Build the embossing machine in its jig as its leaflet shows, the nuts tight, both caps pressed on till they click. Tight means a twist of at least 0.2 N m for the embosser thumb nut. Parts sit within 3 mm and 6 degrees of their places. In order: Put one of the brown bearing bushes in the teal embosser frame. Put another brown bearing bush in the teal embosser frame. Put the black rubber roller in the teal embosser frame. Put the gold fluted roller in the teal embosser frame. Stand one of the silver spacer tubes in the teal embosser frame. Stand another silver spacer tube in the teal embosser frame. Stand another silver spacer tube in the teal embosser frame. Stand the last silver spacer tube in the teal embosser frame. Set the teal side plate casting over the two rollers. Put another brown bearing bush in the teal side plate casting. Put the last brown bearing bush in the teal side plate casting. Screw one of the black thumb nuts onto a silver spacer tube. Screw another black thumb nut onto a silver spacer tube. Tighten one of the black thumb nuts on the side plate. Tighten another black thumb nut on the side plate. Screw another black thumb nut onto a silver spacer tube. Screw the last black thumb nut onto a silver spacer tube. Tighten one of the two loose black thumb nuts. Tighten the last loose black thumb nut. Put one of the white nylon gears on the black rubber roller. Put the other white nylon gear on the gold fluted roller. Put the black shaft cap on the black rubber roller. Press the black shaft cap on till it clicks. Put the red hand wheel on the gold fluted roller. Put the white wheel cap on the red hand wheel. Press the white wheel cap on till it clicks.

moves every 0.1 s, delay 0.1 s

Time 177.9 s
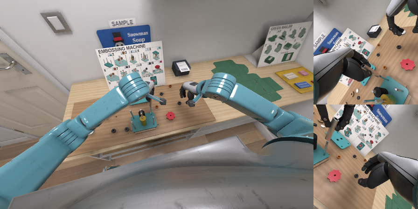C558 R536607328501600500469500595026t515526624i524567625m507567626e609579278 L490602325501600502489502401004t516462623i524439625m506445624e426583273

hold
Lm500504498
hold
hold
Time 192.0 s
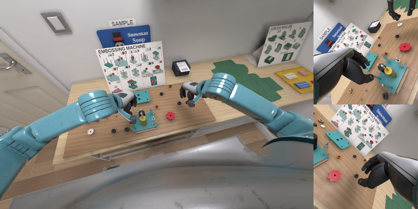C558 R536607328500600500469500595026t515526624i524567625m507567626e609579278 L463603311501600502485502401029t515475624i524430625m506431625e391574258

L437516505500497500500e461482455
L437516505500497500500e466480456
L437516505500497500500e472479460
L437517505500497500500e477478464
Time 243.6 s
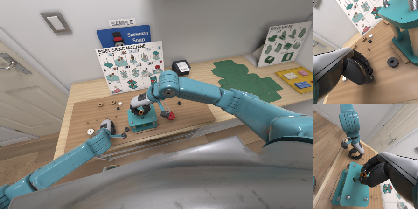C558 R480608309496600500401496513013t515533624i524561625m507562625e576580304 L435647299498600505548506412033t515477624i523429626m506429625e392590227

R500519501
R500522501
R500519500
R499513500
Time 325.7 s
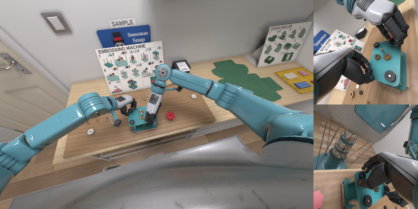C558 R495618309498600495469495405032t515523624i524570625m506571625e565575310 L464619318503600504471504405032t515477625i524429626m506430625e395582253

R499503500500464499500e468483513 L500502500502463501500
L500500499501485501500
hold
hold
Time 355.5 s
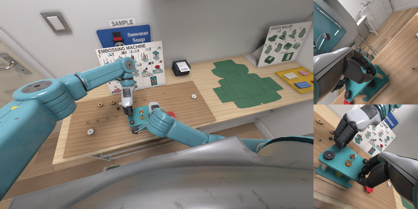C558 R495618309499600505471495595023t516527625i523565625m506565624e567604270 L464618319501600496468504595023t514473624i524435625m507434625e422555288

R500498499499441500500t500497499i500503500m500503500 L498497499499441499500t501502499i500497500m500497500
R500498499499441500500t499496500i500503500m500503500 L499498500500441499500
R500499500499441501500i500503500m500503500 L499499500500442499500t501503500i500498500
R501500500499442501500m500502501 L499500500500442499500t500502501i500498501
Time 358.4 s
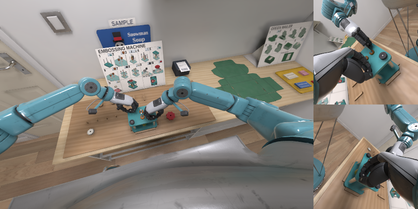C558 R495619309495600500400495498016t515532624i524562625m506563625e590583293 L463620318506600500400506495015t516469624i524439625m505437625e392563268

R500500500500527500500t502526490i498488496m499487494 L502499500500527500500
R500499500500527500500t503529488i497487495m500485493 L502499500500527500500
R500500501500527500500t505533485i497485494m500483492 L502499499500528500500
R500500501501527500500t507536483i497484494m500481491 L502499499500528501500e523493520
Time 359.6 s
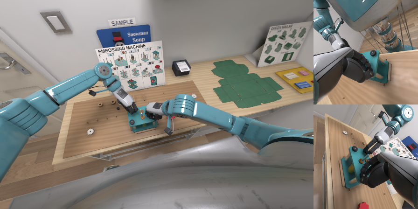C558 R495619308495600503417495556015t510532624i525560625m503563625e586593282 L463619319505600497416506554015t520468624i525438625m505439625e405561279

R500499501500511500500 L501500499500511500500
R500499501500520499500 L501500499500521501500
R500499501500526499500 L501499499500527501500t494466484m500516493
R501499501500526500500t513536482 L502499499500526500500
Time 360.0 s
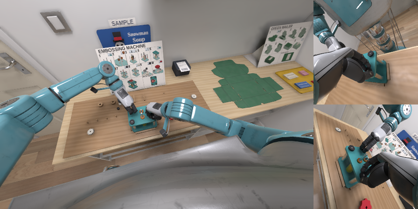C558 R495619308497600503433495574014t510533623i526561625m503562625e581598277 L463620318503600496431505572013t520467623i524441624m505438625e411560282

R500499501501517500500t514535483i495483493 L503499500500517500500
hold
Ri495481492m502485492 Lt492467484i497512495m500516492
L502499499
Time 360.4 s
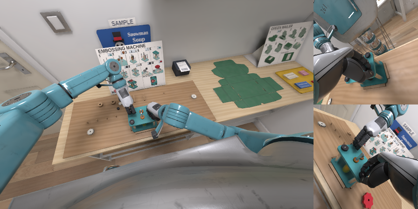C558 R496619309497600505444495583014t510533623i525562625m504560624e578600274 L463620318503600495441505581013t521467623i524441624m505438625e415560284

Lt490467484
Rt515535483
R499499498499504500500 L502499500500505500500
R500499498499511500500 L501499500500512500500e512494507
R500499499500517500500 L501499500500518500500t489467484
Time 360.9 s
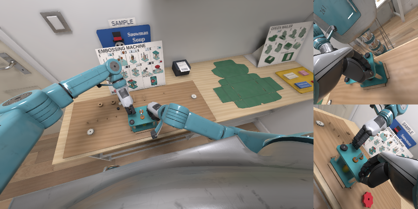C558 R496619309498600504450495587014t511533623i525563625m505561624e576601273 L463620318502600495447505585013t520467623i523440624m505438625e417559285

R500500499500519500500 L501499500500519500500
R500499498500516500500t516534484m500485493 L501499500500516500500
Lt487467484m501517492
R500500499 L501499499
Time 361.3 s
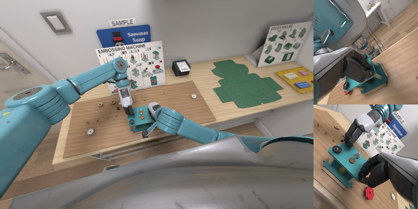C558 R496619308498600505468495595015t512533623i526563625m506561625e570604270 L463620319502600495464506593013t520467623i523440624m505438625e422558287

hold
hold
R500500500500513500500 Lt495483494i499506498m500509496
R500500499500523500500 Lt501500500i500499500m500501500
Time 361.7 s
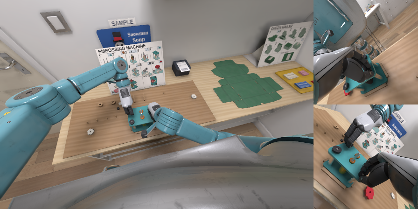C558 R496619308499600505474495596015t516532624i526563625m506562625e568604269 L463620319502600495464505593014t520468624i523440624m506437625e422558287

R500500499500519500500e479504495 Lt500501500m500499500
Lt499501500i500498500m500498500
Lt498501500i500498500m500498500
Lt498502500i500497500m500497500
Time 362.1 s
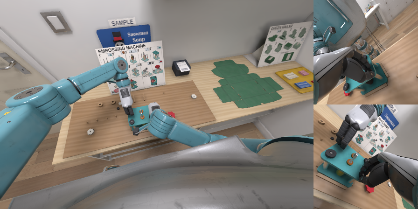C558 R496619308499600505489495599015t514533624i526563625m507563625e563605268 L463619318502600495465505594019t522470624i523438625m506435626e422558287

Lt496508500i500493501m500493500
Lt494509500m500494500
Lt495506500i500495501m500497500
Lt497501500
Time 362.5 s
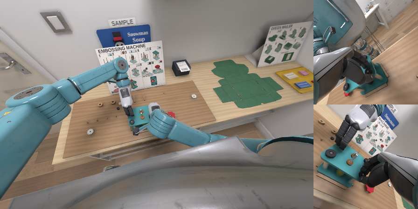C558 R496619308499600505489495599015t515533624i526563625m507563625e563605268 L463619318502600495465505594033t516478624i523431626m506429626e422558287

Rt512529487i495482493m499485493 Lt499500500i500498500m500499500
R501500500500499500500t505513496i497493498m500493497 Lt500505500i500493500m500494500
R501500501500497500500t500499500i500501500m500501500 L499499500t500510500i500489500m500490500
R501500501500496500500t500499500i500501500 L491495497500496500500
R501500500500495499500t500499500i500502500m500501500 L480491493500489500500
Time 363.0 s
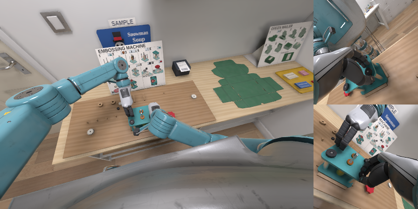C558 R496619308499600505486495599019t514531624i526564626m507564626e564605268 L462619318501600495465505594047t515484624i523422626m506422626e420557287

R500500500500494499500t501499500i500501500m500502500 L463497488500474500500t500502500
R500499500500494500500t500496500i500503500m500505500 L448507483501460501500e428505458
R507494505t501489500i500509499m500509500 L443514481501452501500e425505444
R517489513t501485500i498514499m500513500 L447515481500449500500e435503438
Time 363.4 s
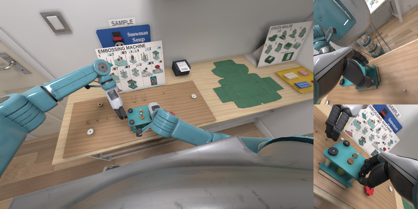C558 R496618308499600505478495598025t514528624i526567626m507568626e567604270 L446619313502600497430503571054t515488624i523419626m506419626e394559271

R532494525499501500500t501486500i498513500m500512500 L450515483500449500500e446501435
R545504534i498507500 L451515484500449501500e455495433
R553511539499502500500 L451516483500449501500e464492434
R555513541t500499500 L451517482500449501500e472488436
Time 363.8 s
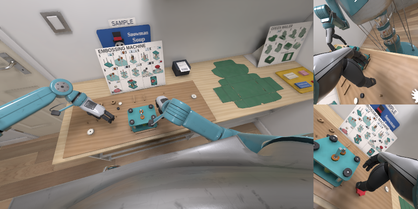C558 R510618319499600504479496598053t515513624i524581625m507581626e583599272 L425626306502600499400502505054t515488624i523419626m506419626e374558245

R554514541499503499500 L450522483500452501500e480487444
R553514542499503499500 L451526484500457500500
R553514542499503500500 L463527488500469500500
R553514541500503500500 L478525493501482501500
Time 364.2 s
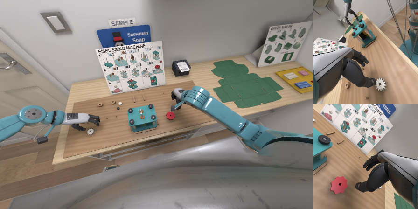C558 R533623337500600502483498598054t515512624i524581625m507581626e599590272 L405635299502600500418501443054t515488624i523419626m506419626e368554226

R553515541500503500500 L492516497501492501500
R553517540499502500500 L497507499
R550519538499502500500
R546522535500502500500
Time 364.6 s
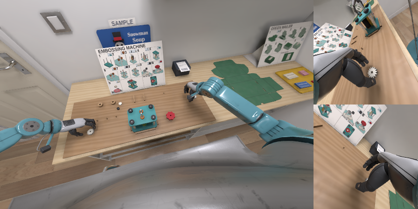C558 R555630353500600501486499599054t515512624i524581625m507581626e607583274 L401641297501600501425501434054t515488624i523419626m506419626e368555225

R533523525
R518523514
R506516505
R501507501
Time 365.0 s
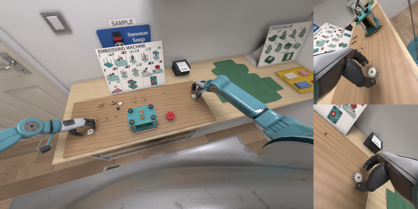C558 R566639362500600500487500599054t515512624i524581625m507581626e606583275 L401641297501600501424501435054t515488624i523419626m506419626e368555225

hold
hold
hold
L501508501t500495500i500504500m500504500
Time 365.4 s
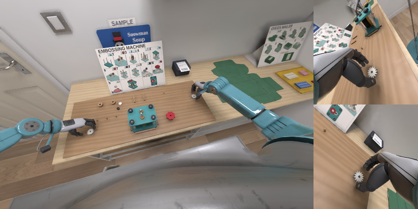C558 R566640362500600501487499599054t515512624i524581625m507581626e606583275 L401641298501600501424501435054t515488624i523419626m506419626e368555225

L502514502t500492500m500504499
L501515502t500498500i500502500m500502500
L500512501t500494499i500503499m500504499
Lt500501500i500501500m500501500
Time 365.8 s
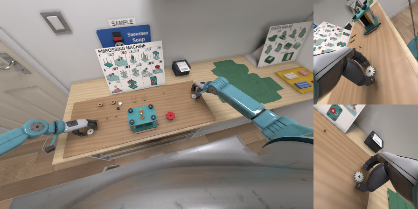C558 R566640362500600501487499599054t515512624i524581625m507581626e606583275 L401646298501600501424501435045t515483624i523423626m506423625e370558227

L500502500
L500500500
Lt500501500
hold
Lt500495500i500506500m500505500
L500501499
Li500506500
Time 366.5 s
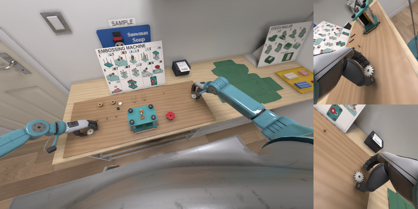C558 R566640362500600501487499599054t515512624i524581625m507581626e606583275 L401647298501600501424501435040t515481624i523426626m506426625e370558227

Lt500496500i500505500m501505500
Lt500496500
Lt500499500i500502499m501500500
L501493500t501486497i499507498m499504498
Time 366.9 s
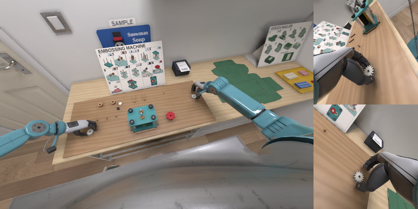C558 R566640362500600501487499599054t515512624i524581625m507581626e606583275 L401647298501600501424501435034t515480625i524431626m507431625e370558227

L503477500499500499500t502474493i499513496m499510496
L512462503499500498500t503471491i498515496m499512495
L526454507499499497500t503474492i498515496m500513496
L541455512498499497500t502478493m500512496
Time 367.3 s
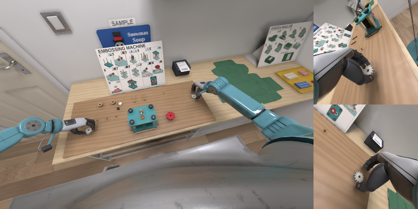C558 R566640362500600501487499599054t515512624i524581625m507581626e606583275 L405636298502600500424502435028t515475624i524432625m506431624e368553225

L551462515497499496500t502480495i498513497m500511497e501495519
L557471517497499495500t502482495i498511497m500508497
L560478517497499495500t502484496i498510498m501507498
L562481517497499495500t501487497i498508498m501505498
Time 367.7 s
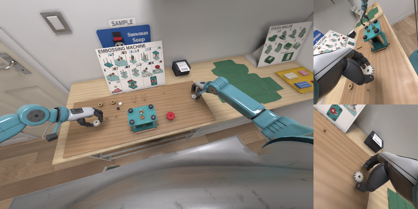C558 R566640362500600501487499599054t515512624i524581625m507581626e606583275 L426621305508600496426503433029t515476624i524432625m505432625e370554235

L563483518498498495500t501489498i498507499m501505499
L562484518498498495500t501491498m500504499
L563485518498499495500i499506498e525511544
L561487518498499495500t501491498i499506498m500504499e528509543
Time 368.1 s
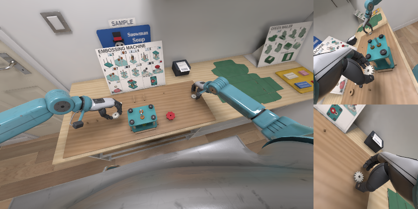C558 R566640362500600501487499599054t515512624i524581625m507581626e606583275 L453614312515599493427506432030t515477624i524432626m506431625e378559252

L557490516498499496500t501492499
L546495513499499497500t501490498i498507498m501505498
L530502508t501487497i498508498
L516505504m500505498
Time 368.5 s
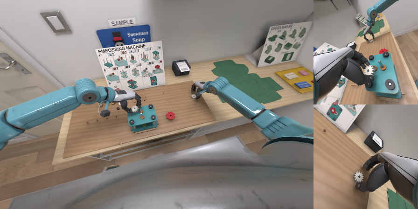C558 R566640362500600501487499599054t515512624i524581625m507581626e606583275 L474611318519598490428507431030t515477624i524432625m506432625e389563265

L506504501t501486497m500506498
Lt501485497
Li498508498
hold
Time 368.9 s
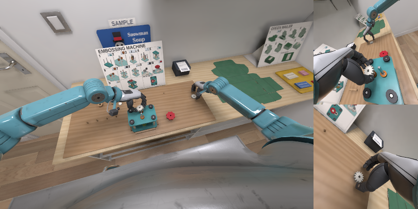C558 R566640362500600501487499599054t515512624i524581625m507581626e606583275 L477612318520598491428508431030t515477624i524432625m506432625e390564266

hold
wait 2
R500501500500490500500t500501500m500499499 L500501500t501487497
R499503500499473500500t500509500i500496500m500496499 L499504500500499500500
R500504501500461500500t500504500m500496500 L499505500
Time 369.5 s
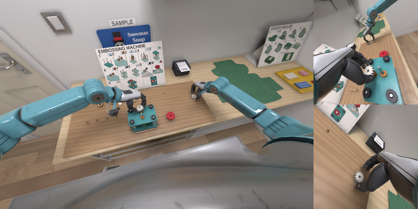C558 R566641362500600500471500596051t515514624i524580625m507580625e609580277 L477613318520598491429508430030t515477624i524432625m506432625e391564266

R501504501500459500500t500511499i500495500m500495500 L499505500
R502503501500460500500t500499500i500499500m500499500 L500503500
R501503502500459500500 L501502499
R500504502500458501500 L503501498
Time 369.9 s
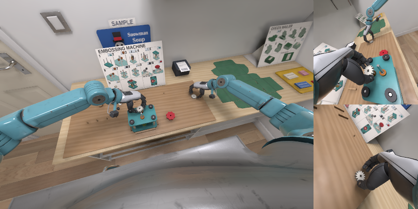C558 R567642363501600500423501564043t515519624i524577625m507577625e608574285 L477614318520598491429508430030t515477624i524432625m506432625e391565265

R498504501500466501500 L504501498
R498504500501478501500 L504501497
R499504499500490500500 L505502497
R501505499500497500500 L505502497501500501500
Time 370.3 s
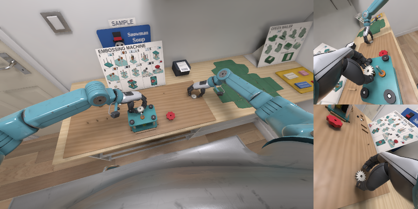C558 R566644363499600500406499534045t515517624i524577625m507577625e602576291 L478615317520598491429508430030t514477624i524433625m506432625e391565265

R500505500 L502501499502500504500
R500505500 L501502499504500508500
R501503500 L501502500505500511500t503485497m501505499
R501502500 L501502500506500512500
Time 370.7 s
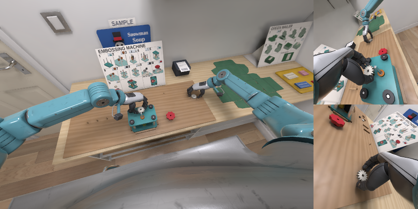C558 R566646363499600500406499534045t515517624i524577625m507577625e601577291 L478615317510599496428504430030t514477624i524433625m506432625e393565267

L501501500505500509500
L500501500
hold
Lt501487497
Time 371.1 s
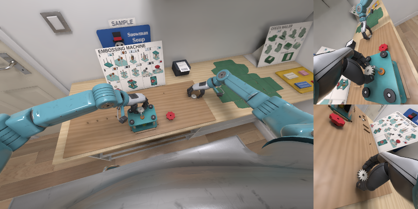C558 R566646363499600501406499534046t515517624i524577625m507577625e601577291 L478616317502600500428502430030t515477624i524432625m506431625e395565269

hold
L500500500500499500500
L499502500500496501500
L499505500500493501500
L499506500500491500500
L500506500500491500500
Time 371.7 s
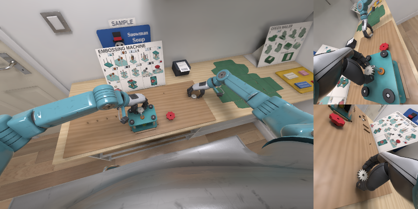C558 R566646363499600501406499534045t515517624i524577625m507577625e601577291 L478617317501600500433501426030t515477624i524432625m506431625e395567268

L500504500500494500500
hold
hold
hold
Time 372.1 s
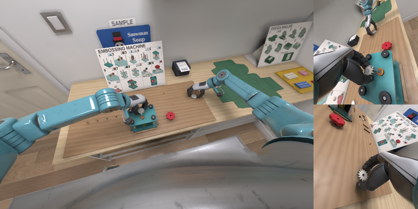C558 R566646363499600501406499534046t515517624i524577625m507577625e601577291 L478618318501600501438501421030t515477624i524432625m506431625e396569268

hold
Rt500505500i500495500m500496500 Lt500493499i499504499m500503499
L499500500t500499500i500501500m500501500
Rm500496500 Lt500501500i500499500m500499500
R500500500t500504500i500496500m500496500 Lt500501500i500499500m500498500
Rt500504500i500496500m500496500 Lt500502500i499498500m500498500
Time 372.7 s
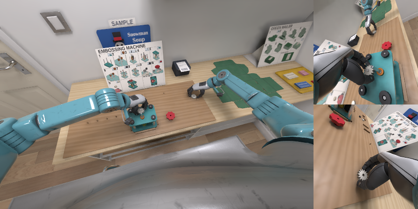C558 R566646363499600500406499534037t515521624i524572625m507573625e601577291 L478618317501600501438501421033t515478624i524431626m506430625e396569268

R499498499i500496500m500496500 L500500500t500503500i499498500m500497500
R493489496t500507499i499498500m500498500 L500499500t500508500i499491500m500492500
R485479491500499501500t501521495i499492498m499492497 L500497500t500506500i500490500m501491500
R472474483499497501500t503532489i498486496m499486495 L500495500i500493500m500495500
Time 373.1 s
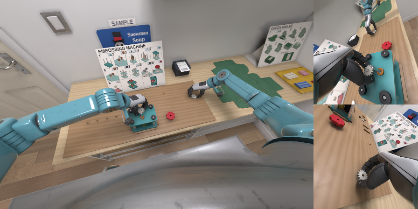C558 R564643362499600501406499534033t515522624i524570625m507571625e603575289 L478618317501600500438501421044t515483624i524425626m506424625e396569268

R460473476498496502500t502528491m499487495e514491493 L499492500t500501500i500498500m500499500
R453473471498496503500t502525492i498485496m500486495 L495484502500502500500i500501500
R451474469498496504500t502522494i498486497m501487496 L488479506500504500500e489481502
R451474469498495504500t502519494i498489497m501490497 L471491513500509500500
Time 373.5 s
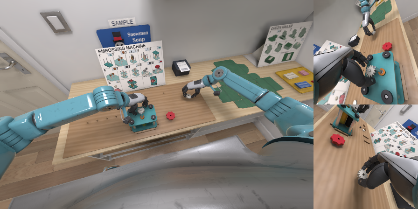C558 R548632352497600499404497529028t515526624i524569625m505569625e608572287 L476613318501600501437501422050t515486624i524421626m506421625e393564268

R451474470498494504500t501517496i498491498m501492498 L456510519500513500500
R451475471497494504500t501513497i498493498m500493498 L448526522499517500500
R451475471497494504500t501511497i498494498m500494498 L449533522499519500500
R452475470497494504500t501510498i498494499m500495499 L451536522500519500500
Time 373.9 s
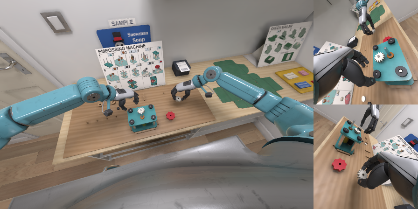C558 R527621339492600495403493521030t515525624i524569625m506569625e605574289 L459618326501600499423500436049t515486624i524421626m506421625e386560264

R452475470497494504500t501509498i499495499 L453537521501519500500
R451474471497494504500t501512497i499493498m501494498 L457536519501517500500
R450475471497495503500i499493498 L462534516500514501500
R450476470498495503500 L474529510500509501500
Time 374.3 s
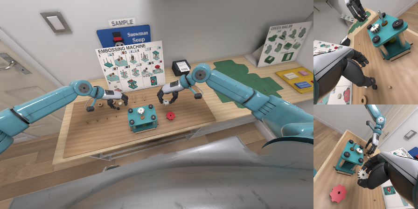C558 R507611327488599491402489514030t515524624i524569625m506569625e596578295 L440633334501600499410501457049t515486624i524421626m506421625e391565265

R451478469498496503500t501514497i498493499 L486522505
R454483471498496503500t501516497i498492499m500493498 L494512502501502501500
R459491475498497502500t501516496i498492498 L498504501
R472501483
